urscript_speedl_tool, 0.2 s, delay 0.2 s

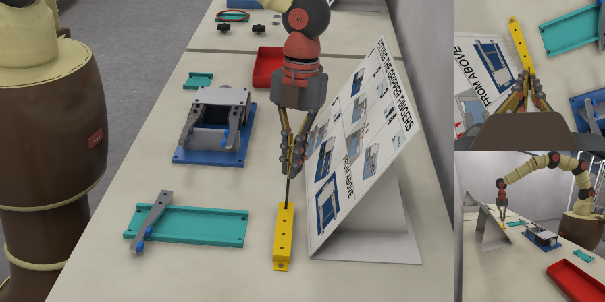R 113 590 961, -6 99 -13, -90 0 43, 4. Base. Camera 691, -1 50 86, 100 1 0

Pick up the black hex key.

speedl(in_tool([0.001, -0.002, -0.020, 0.00, 0.00, 0.00]), a=5)
rq_move(255)
set_base([0.000, 0.000, 0.00])
